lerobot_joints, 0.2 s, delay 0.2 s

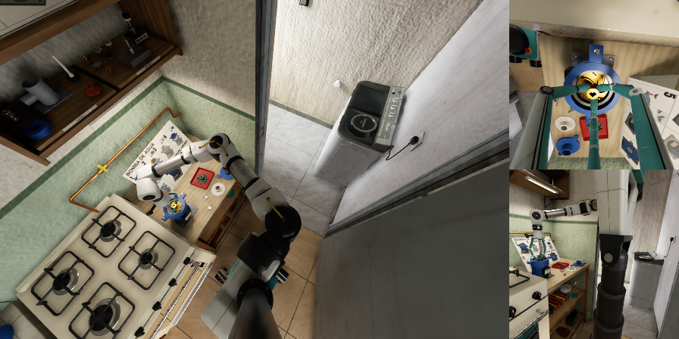R joints 85 21 -103 77 -95 74 -105, 563 -18 941, 5 -3 -100, 95 -30 5, 18, tips 0 -16 199, 10 6 199, -16 9 199. Torso joints 485. Base. Camera 18 -55 1990, 28 -36 -89, -78 -62 0
{"j1.pos": 85.0, "j2.pos": 21.1, "j3.pos": -103.2, "j4.pos": 77.4, "j5.pos": -95.1, "j6.pos": 74.5, "j7.pos": -104.5, "grip.pos": 10, "thumb_x.pos": 0.0, "thumb_y.pos": -16.1, "thumb_z.pos": 199.1, "index_x.pos": 10.4, "index_y.pos": 6.3, "index_z.pos": 199.0, "middle_x.pos": -15.8, "middle_y.pos": 9.0, "middle_z.pos": 198.9, "t1.pos": 485.0, "forward.pos": 0.0, "left.pos": 0.0, "turn_left.pos": 0.0}

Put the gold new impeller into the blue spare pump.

{"j1.pos": 84.5, "j2.pos": 21.0, "j3.pos": -103.4, "j4.pos": 77.1, "j5.pos": -95.4, "j6.pos": 74.0, "j7.pos": -104.6, "grip.pos": 2, "thumb_x.pos": -1.0, "thumb_y.pos": -1.6, "thumb_z.pos": 194.5, "index_x.pos": -5.6, "index_y.pos": 0.3, "index_z.pos": 193.0, "middle_x.pos": 6.0, "middle_y.pos": -6.7, "middle_z.pos": 188.4, "t1.pos": 484.9, "forward.pos": 0.1, "left.pos": -0.2, "turn_left.pos": 0.0}
